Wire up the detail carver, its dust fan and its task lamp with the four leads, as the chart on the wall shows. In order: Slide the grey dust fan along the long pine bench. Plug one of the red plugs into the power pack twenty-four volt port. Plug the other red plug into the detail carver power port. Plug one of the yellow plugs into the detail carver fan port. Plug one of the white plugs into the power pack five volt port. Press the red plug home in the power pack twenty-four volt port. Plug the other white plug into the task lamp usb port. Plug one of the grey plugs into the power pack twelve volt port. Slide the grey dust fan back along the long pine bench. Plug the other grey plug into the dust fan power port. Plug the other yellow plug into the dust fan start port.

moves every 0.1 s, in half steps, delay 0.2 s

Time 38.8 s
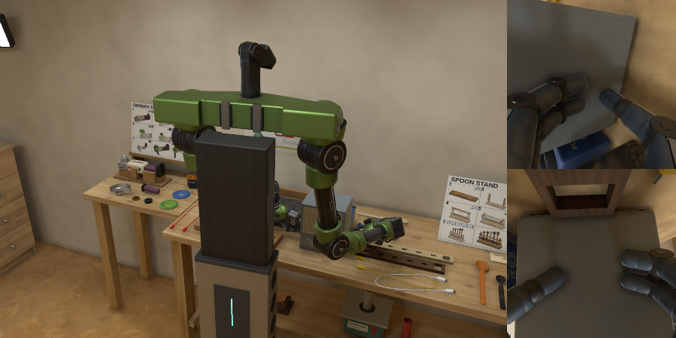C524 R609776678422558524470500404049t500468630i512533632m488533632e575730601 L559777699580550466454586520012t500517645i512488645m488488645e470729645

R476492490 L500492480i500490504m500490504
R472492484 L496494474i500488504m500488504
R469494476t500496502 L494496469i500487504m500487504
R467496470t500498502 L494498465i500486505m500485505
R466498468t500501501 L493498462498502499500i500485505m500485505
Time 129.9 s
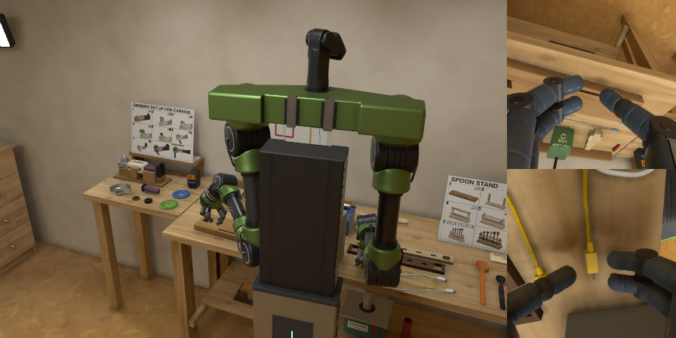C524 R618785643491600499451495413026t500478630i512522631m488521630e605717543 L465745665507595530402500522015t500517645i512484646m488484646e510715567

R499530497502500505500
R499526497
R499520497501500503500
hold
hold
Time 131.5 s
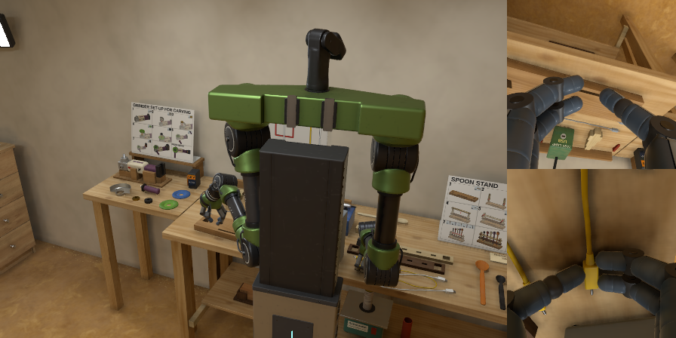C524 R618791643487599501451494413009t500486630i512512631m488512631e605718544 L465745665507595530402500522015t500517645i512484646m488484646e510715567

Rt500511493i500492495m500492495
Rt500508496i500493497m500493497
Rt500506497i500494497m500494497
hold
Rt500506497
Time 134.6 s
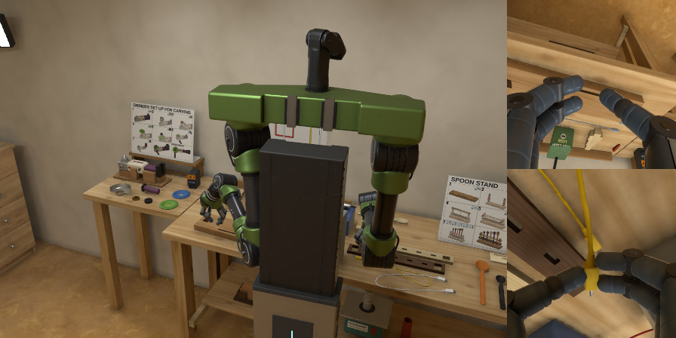C524 R623774662478598496420480443008t500487628i512512630m488512630e608718566 L465745665507595530402500522015t500517645i512484646m488484646e510715567

R496496549494538508500
R495496546496538509500
R492498544498536510500
R486500546498536510500
R482502547500536511500
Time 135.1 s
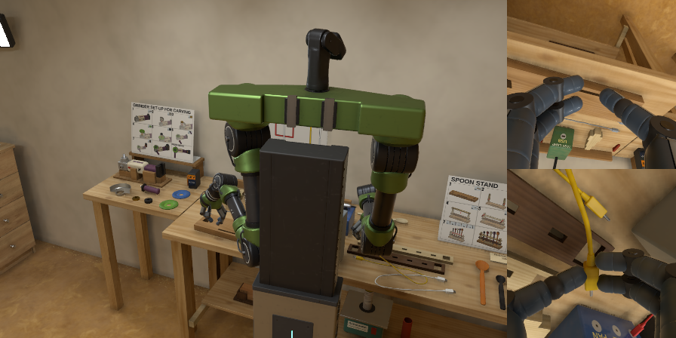C524 R622773674470596500409472468008t500487628i512512630m488512630e610715582 L465745665507595530402500522015t500517645i512484646m488484646e510715567

R479502548500538511500
R476504544500538511500
R475504543500538511500
R472504540499536513500
R466504538500536511500
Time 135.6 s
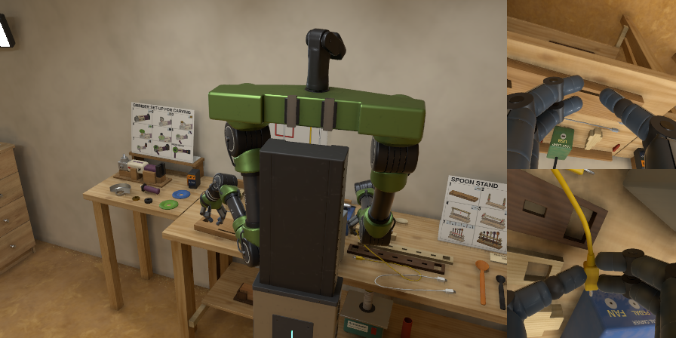C524 R618774683464593508407465492008t500487628i512512630m488512630e611711592 L465745665507595530402500522015t500517645i512484646m488484646e510715567

R461506535502536510500
R455512533504536506500
R447522532507534505500
R442528529507534503500
R445530526506528501500
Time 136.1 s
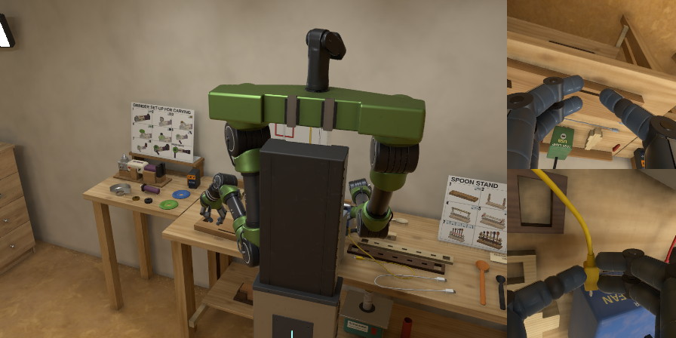C524 R610776691462591518410459515008t500487628i512512630m488512630e609708598 L465745665507595530402500522015t500517645i512484646m488484646e510715567

R454526520506524501500
R469518511504514500500
hold
hold
hold
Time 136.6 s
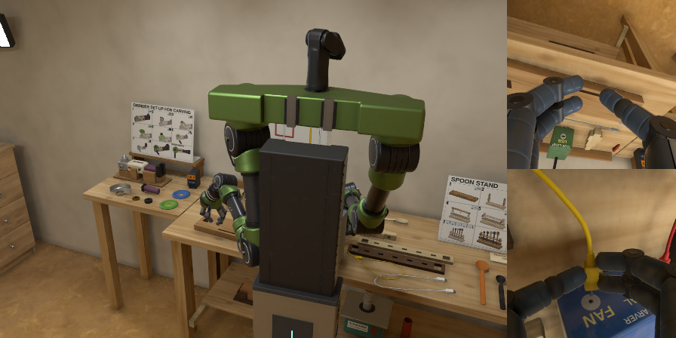C524 R601781695465590527413458527008t500487628i512512630m488512630e606707600 L465745665507595530402500522015t500517645i512484646m488484646e510715567

hold
R504500502
R504500506500502500500
R506500511
R506502511503502499500
R507502509
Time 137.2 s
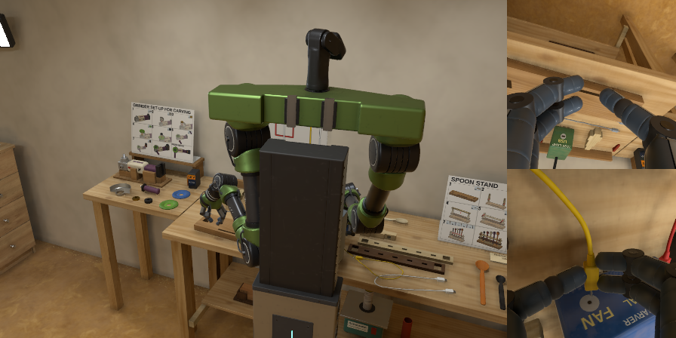C524 R602781697465590527413458527008t500487628i512512630m488512630e606707601 L465745665507595530402500522015t500517645i512484646m488484646e510715567

R508502508
R506500507
hold
hold
hold
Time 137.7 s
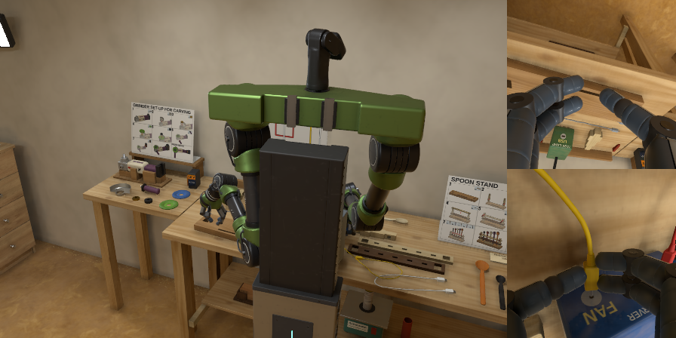C524 R603782699466589529413458527008t500487628i512512630m488512630e606705603 L465745665507595530402500522015t500517645i512484646m488484646e510715567

hold
R501498498
R502498501
R501498503
R503500503
R503500503
R505498504
R505498504
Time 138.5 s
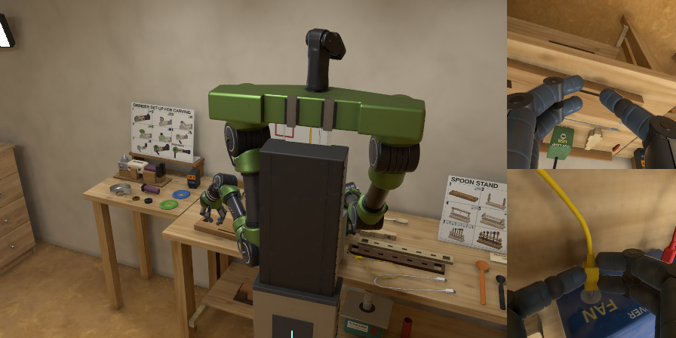C524 R603782699466589529413458527008t500487628i512512630m488512630e606705604 L465745665507595530402500522015t500517645i512484646m488484646e510715567

R505498504
R503498503
Rt500507497i500492495m500493496
Rt500508496m500492496
Rt500509496i500491495
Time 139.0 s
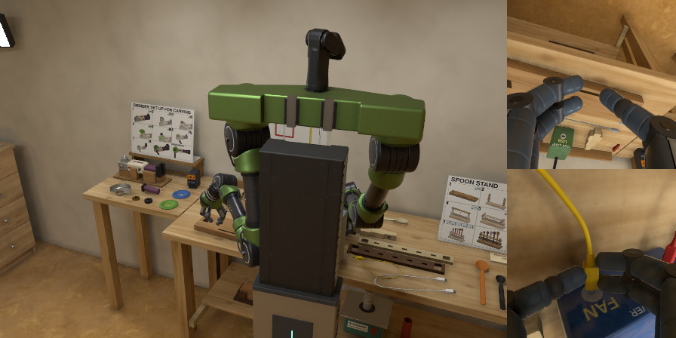C524 R603782700466590528413458527008t500487628i512512630m488512630e607704605 L465745665507595530402500522015t500517645i512484646m488484646e510715567

hold
hold
R503498503m500491495
R503498508
R504498511
R504498511
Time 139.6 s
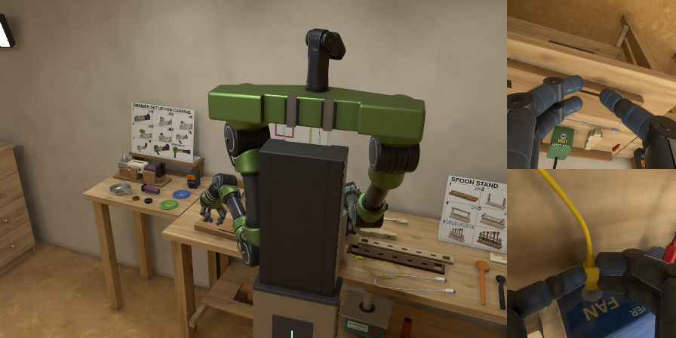C524 R604782700466590528413458527007t500488629i512512630m488512630e607704606 L465745665507595530402500522015t500517645i512484646m488484646e510715567

R503498508
R505498509
R506496511
R505496513
R506496516
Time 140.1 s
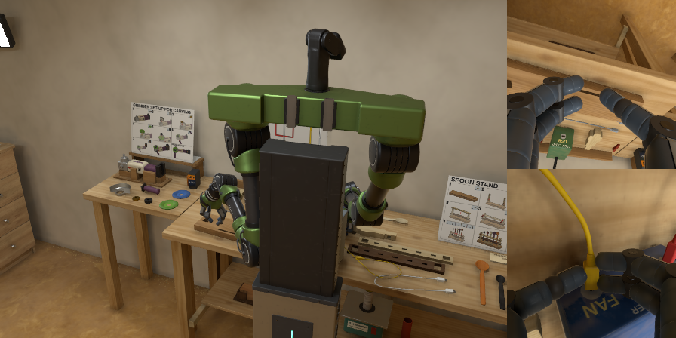C524 R604782701466590528413458527007t500488629i512512630m488511630e607703607 L465745665507595530402500522015t500517645i512484646m488484646e510715567

R505496518
hold
hold
hold
hold
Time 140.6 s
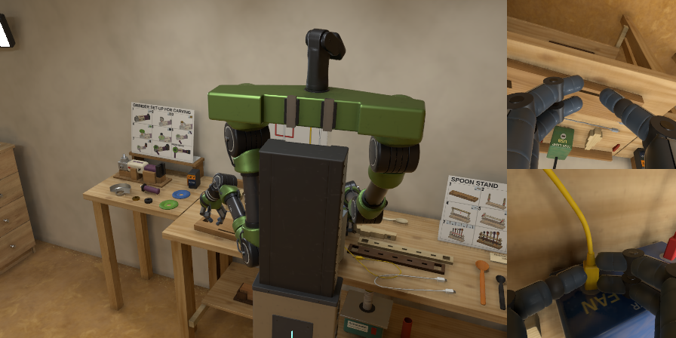C524 R604782703466590528413458527007t500488629i512512630m488511630e607702609 L465745665507595530402500522015t500517645i512484646m488484646e510715567

hold
R502498505
R502498501
R501498498
R500498496
R500498496
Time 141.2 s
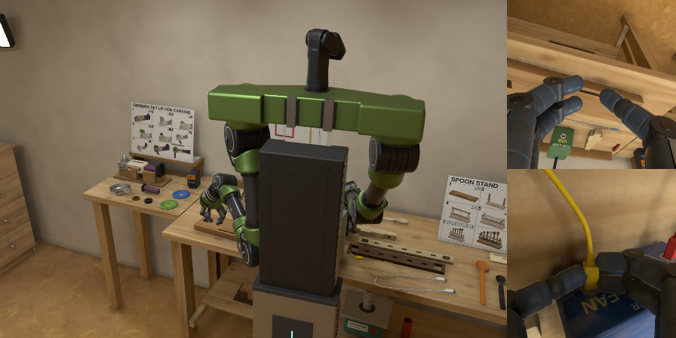C524 R604782703466590529413458527007t500488629i512512630m488511630e607702608 L465745665507595530402500522015t500517645i512484646m488484646e510715567

R500498496
R500498496
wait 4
R501498498t500504498i500495497m500496498
Rt500500499i500499500m500499500
Rt500498500i500501500m500501500
Rt500497500i500503500m500503500
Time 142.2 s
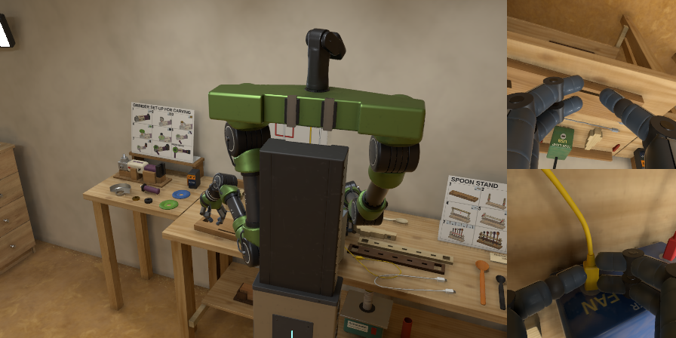C524 R604782702466589528413458527008t500487629i512512630m488512630e607703608 L465745665507595530402500522015t500517645i512484646m488484646e510715567

Rt500497500i500504500m500504500
Rt500492500i500508500m500508500
R500498500t500494500
hold
hold
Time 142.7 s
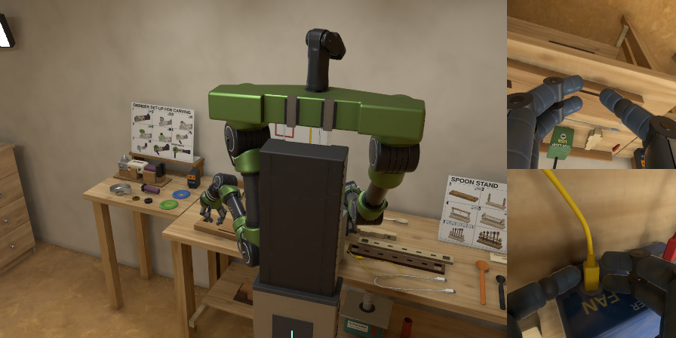C524 R604782702466589528413458527023t500479629i512519630m488519631e607703608 L465745665507595530402500522015t500517645i512484646m488484646e510715567

R501498498t500499501
R504490495
R510474491
R521456483498500499500
R536438472497500497500
R552430461493500495500
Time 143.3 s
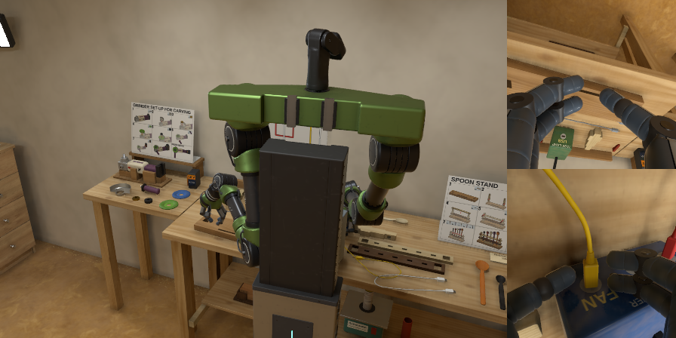C524 R605781702466590528413458527027t500477630i512521631m488521631e607703607 L465745665507595530402500522015t500517645i512484646m488484646e510715567

R565428456492500494500
R572436450490500493500
R578442446490500493500
R579452443488500493500
R581460439488500493500
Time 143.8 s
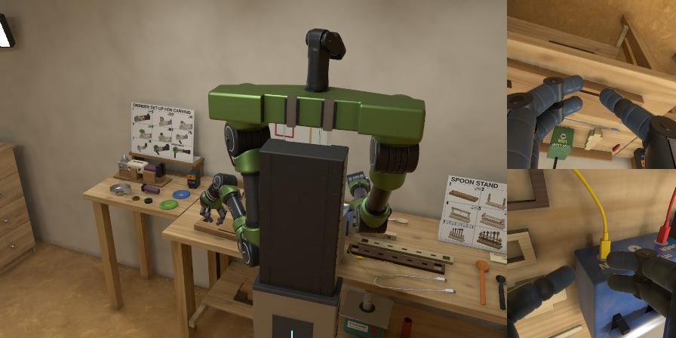C524 R616767694469592524412463529027t500477630i512521631m488521631e611708599 L465745665507595530402500522015t500517645i512484646m488484646e510715567

R580470432489504491500
R576476426489508491500
R572480420489512491500
R569482417489514491500
R566486413490514489500
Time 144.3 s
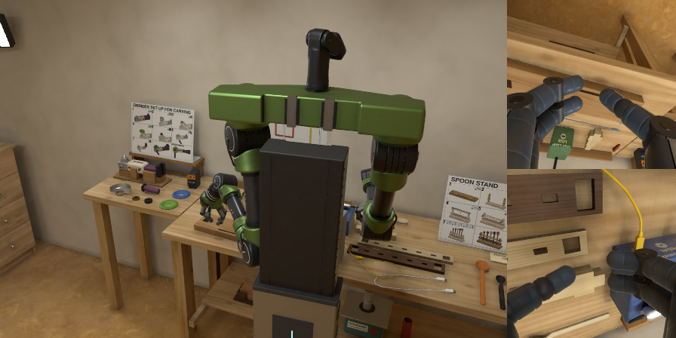C524 R632760681475595518411470534027t500477630i512521631m488521631e614711592 L465745665507595530402500522015t500517645i512484646m488484646e510715567

R561486409491514490500
R558488405492512488500
R553490403492512488500
R549492401494510489500
R547494401495510487500
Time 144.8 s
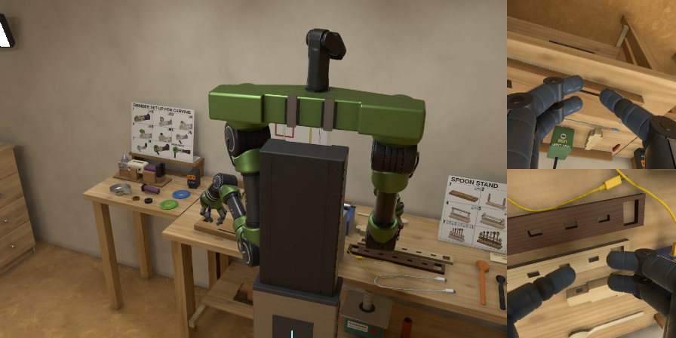C524 R645757663483598514413478544027t500477630i512521631m488521631e614715580 L465745665507595530402500522015t500517645i512484646m488484646e510715567

R544494399497508486500
R541494396500506485500
R537496394502504481500
R535496393504502480500
R531498404499504487500
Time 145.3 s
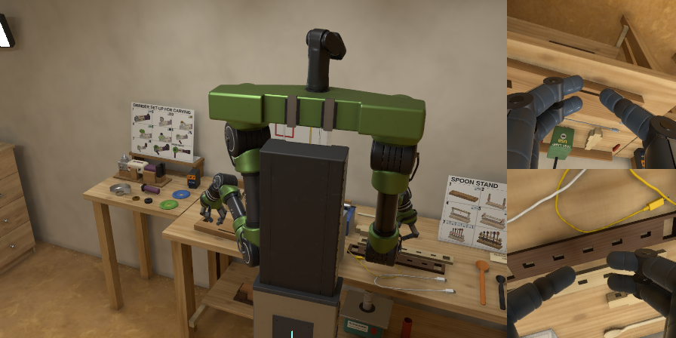C524 R654756643493599513414487549027t500477630i512521631m488521631e610718565 L465745665507595530402500522015t500517645i512484646m488484646e510715567

R523498421490512498500
R518500444482518507500
R511500465480520511500
R506500481483516508500
hold
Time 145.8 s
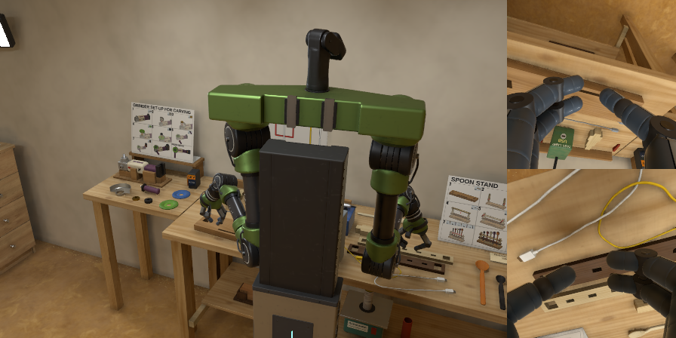C524 R659756627498600509417493555027t500477630i512521631m488521631e607718558 L465745665507595530402500522015t500517645i512484646m488484646e510715567

hold
R500498496499502502500
hold
hold
R500498500
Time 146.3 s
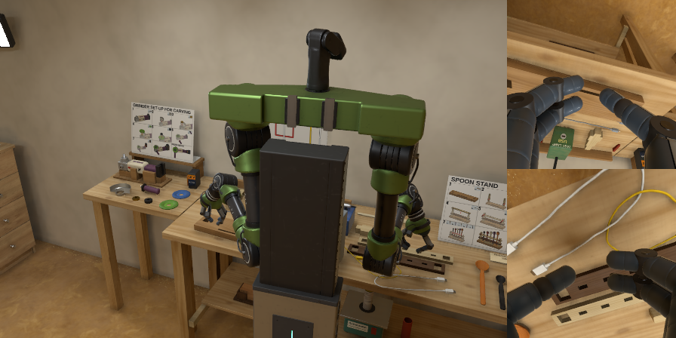C524 R660756625495600503421494560027t500477630i512521631m488521631e609718560 L465745665507595530402500522015t500517645i512484646m488484646e510715567

R500488500e500490500 L500488500e500490500
R498472499e500474500 L499472497e500474500
R499454497e500458500 L499454497e499458502
R499442497e502448501 L499442497e499448502
R499440497e500444500 L499440497e499444502
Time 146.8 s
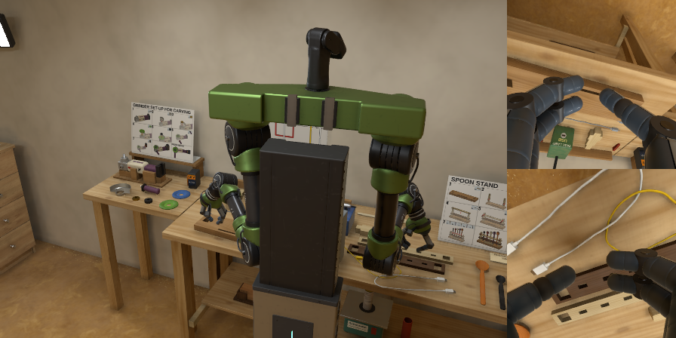C524 R660753625494600503421493561027t500477630i512521631m488521631e609715560 L465742665506595530402500522015t500517645i512484646m488484646e510712567

R499448497e500444500 L499448497e500444500
R499466497e500460500 L499468497e501460498
hold
hold
hold
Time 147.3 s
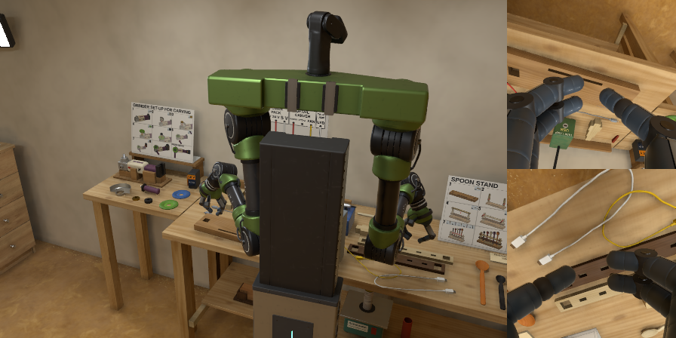C524 R660744625494600503421493560027t500477630i512521631m488521631e609706560 L465733665507595530402500522015t500517645i512484646m488484646e510703567

R511510494501506498500
R523524486503514499500
R542542479503528499500
R554554471504538500500 L501498498
R559560469504544502500
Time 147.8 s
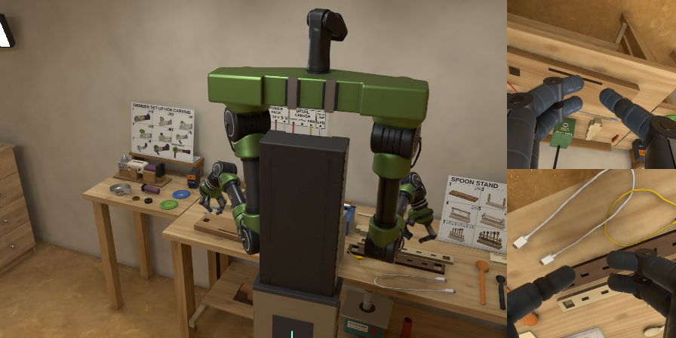C524 R662746624495600504423493564027t500477630i512521631m488521631e609706560 L465733665507595530402500522015t500517645i512484646m488484646e510703567

R560562467502546501500
R559562469502546501500
R555560469501548503500
R553560468502548501500
R553560468502548501500
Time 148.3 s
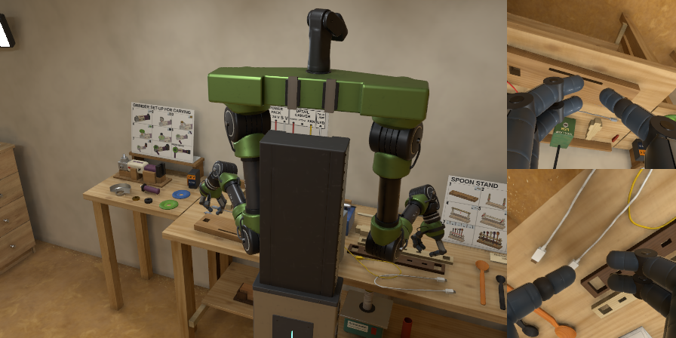C524 R674758618496600508446491584027t500477630i512521631m488521631e612705563 L465733665507595530402500522015t500517645i512484646m488484646e510703567

R550560469502548501500
R548558471502548501500i500501500m500501500
R543558471500546500500
R543556471497546497500t500499500i500502500m500502500
R540556469495546496500
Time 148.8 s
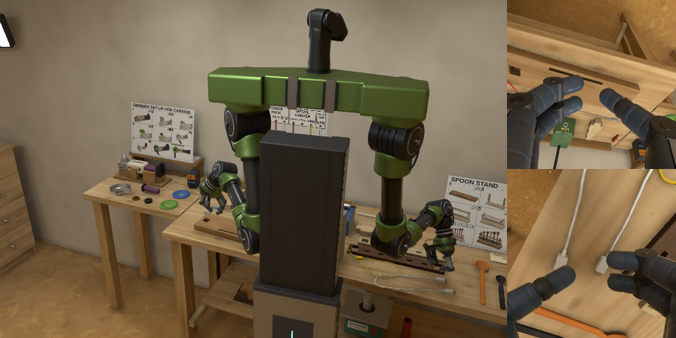C524 R684770613497599510477490597027t500477630i512522631m488521631e619704567 L465732665507595530402500522015t500517645i512484646m488484646e510703567

R537552470493546495500t500498500
R530544476493540495500
R521534481493532495500
R514520489
hold
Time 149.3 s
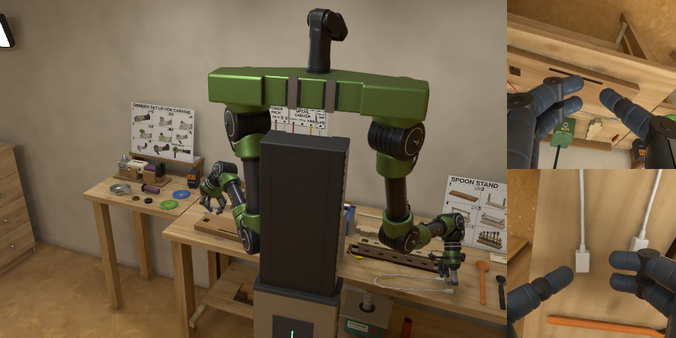C524 R692781607502600507507493600031t500475630i512523631m488523631e626703571 L465732665507595530402500522015t500517645i512484646m488484646e510703567

hold
R499498497
hold
hold
R499504497500502500500
R501508498
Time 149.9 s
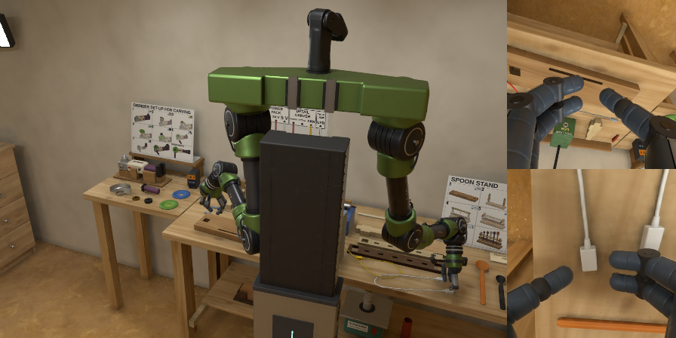C524 R693783606504600505513495599031t500475630i512523631m488523631e627702571 L465732665506595530402500522015t500517645i512484646m488484646e510703567

R501516498
R500520500503502499500t500501500
R498524499
R496526498503502499500
R499526497
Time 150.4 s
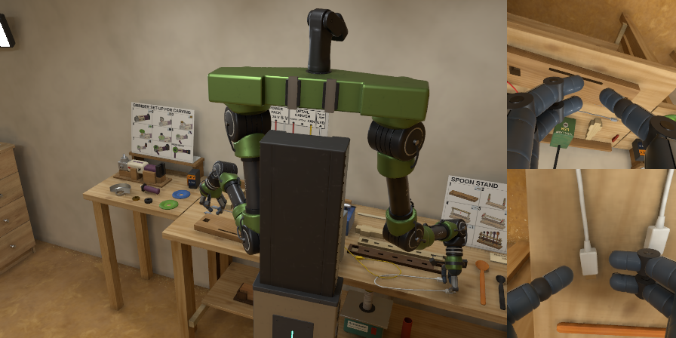C524 R693786606504600506514494599030t500476630i512523631m488523631e628702572 L465732665506595530402500522015t500517645i512484646m488484646e510703567

R499524497
R501520498
R501516498
hold
hold
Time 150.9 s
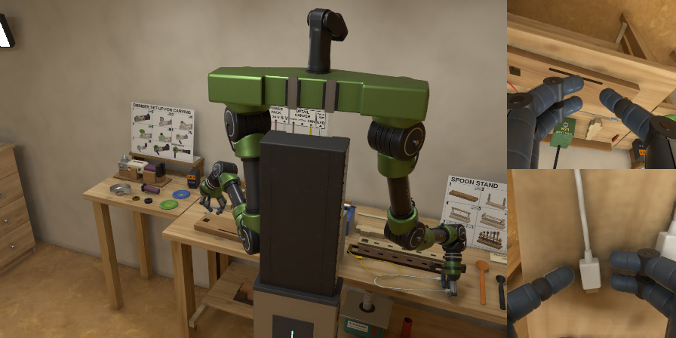C524 R693791606504600506515494599029t500477629i512523631m488523631e630701573 L465732665507595530402500522015t500517645i512484646m488484646e510703567

Rt500504501i500495500m500495500
hold
Rt500504501i500495500m500495500
Rt500504501i500495500m500495500
Rt500503501i500495500m500495500
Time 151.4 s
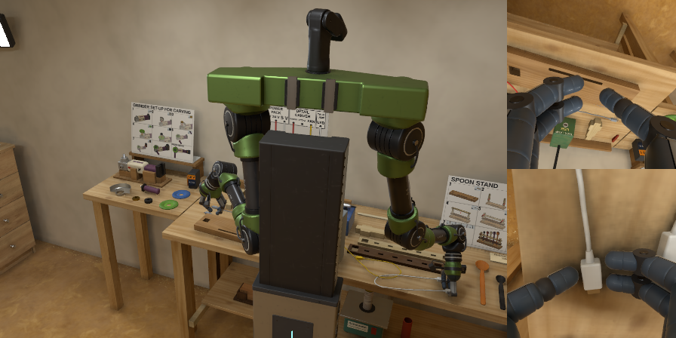C524 R694791606504600506515494599021t500481628i512519631m488519631e630701573 L465733665507595530402500522015t500517645i512484646m488484646e510703567

Rt500503501i500495500m500495500
Rt500498501i500498500m500499500
Rt500502499i500498498m500498498
Rt500507497i500495497m500495497
Rt500510495i500493496m500492496
hold
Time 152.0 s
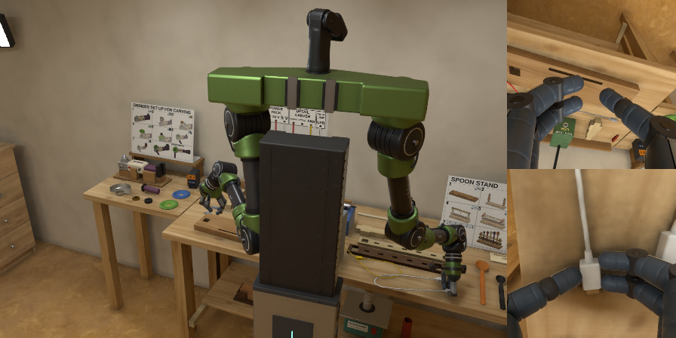C524 R694792606504600506515494599013t500484627i512514630m488514630e630701573 L465733665507595530402500522015t500517645i512484646m488484646e510703567

Ri500492496
hold
Ri500493497
R496500498
R496496498
R496490498
R497482497
R499474497
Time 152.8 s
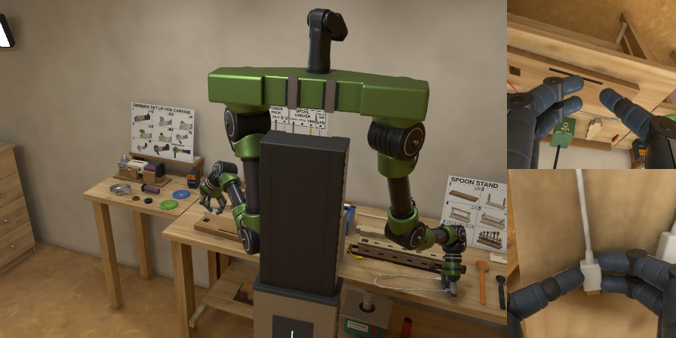C524 R693791606504600506515493599012t500485627i512514630m488514630e630701573 L465732665506595530402500522015t500517645i512484646m488484646e510703567

R499470497
R498468499
R499468497
R501472498
hold
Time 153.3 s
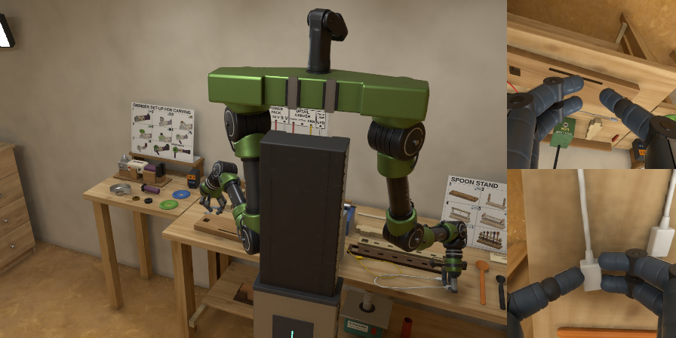C524 R693786606504600506515493599012t500485627i512514630m488514630e628702571 L465732665506595530402500522015t500517645i512484646m488484646e510703567

R498490499
R498496499
hold
hold
R493488501503494499500
R486474503505486498500
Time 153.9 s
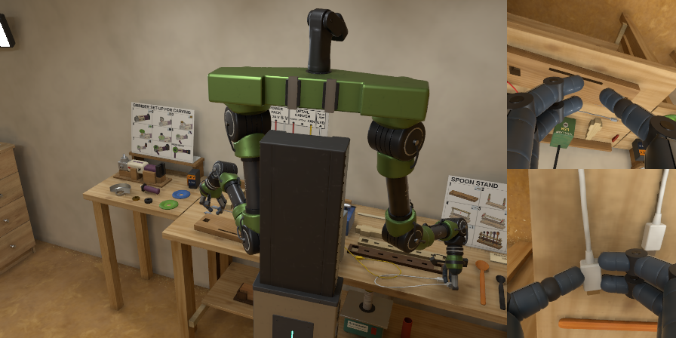C524 R693784606504600506515493599012t500485627i512514630m488514630e627702571 L465732665506595530402500522015t500517645i512484646m488484646e510703567

R476458505509474495500
R468444504511466494500
R461436505514458493500
R458434506517456492500
R455434509517456492500
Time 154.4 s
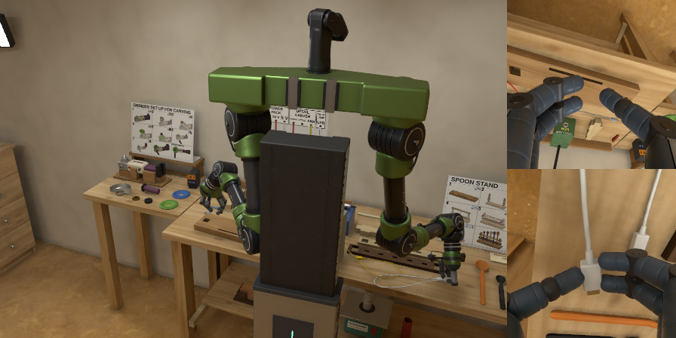C524 R690777607505599511500488599012t500485627i512514630m488514630e621704567 L465732665506595530402500522015t500517645i512484646m488484646e510703567

R454436511517456492500
R451436512514456493500
R449438513514454493500
R449438513514454493500
R446442514516454494500
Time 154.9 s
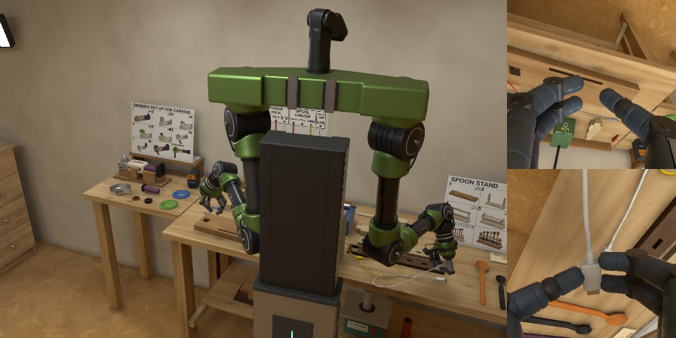C524 R680763610505597525466478592012t500485627i512514630m488514630e606706556 L465732665506595530402500522015t500517645i512484646m488484646e510703567

R445444516515454496500
R445448516512454497500
R442448518512454497500
R440448518512454497500t500507497i500492496m500492496
R437450519512454497500
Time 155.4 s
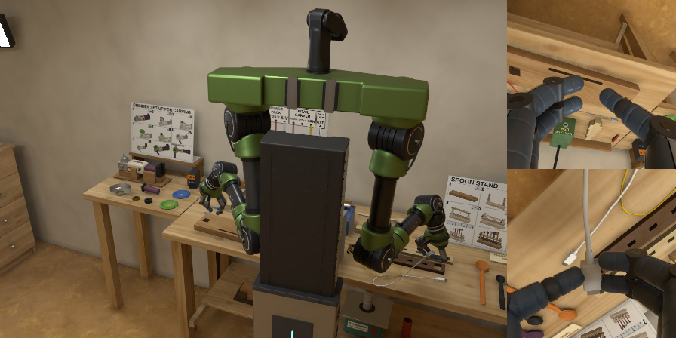C524 R670753613500594533441473576012t500485627i512514630m488514630e599705549 L465732665506595530402500522015t500517645i512484646m488484646e510703567

R438454521512454497500
R437454525512454497500
R438454528512454498500
R435452529512454498500
R433452528512452498500
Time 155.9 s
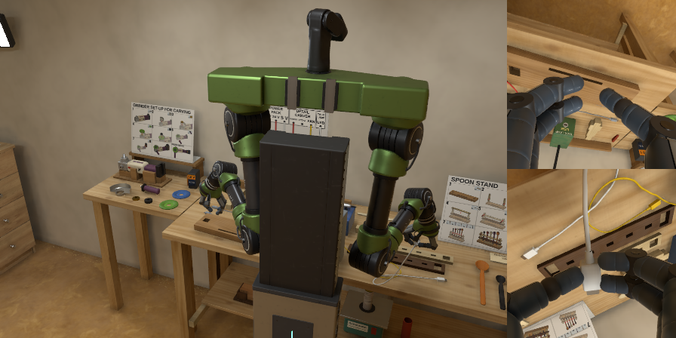C524 R657742619489591540418469548012t500485627i512514630m488514630e594704540 L465732665507595530402500522015t500517645i512484646m488484646e510703567

R430452526514452497500
R430450526514454497500
R428450525514454497500
R427450527513454499500
R427450527513454506500
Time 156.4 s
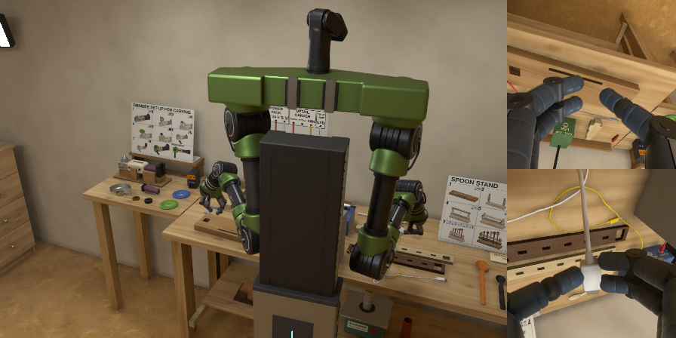C524 R644734624479588542407469520012t500485627i512514630m488514630e593703536 L465733665506595530402500522015t500517645i512484646m488484646e510703567

R425450528515456511500
R420450529515458515500
R414450528517458516500
R409450528516458518500
R408448530516458518500
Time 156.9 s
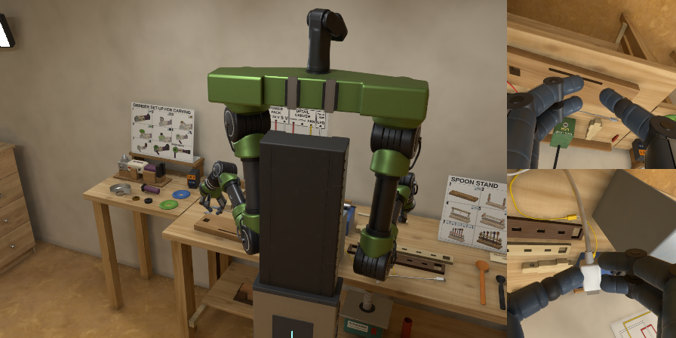C524 R629724630463583541407464488012t500485627i512514630m488514630e595703534 L465732665507595530402500522015t500517645i512484646m488484646e510703567

R410448531516456518500
R415448531516456518500
R419444530516458518500
R424442530516458518500
R431438529516458518500
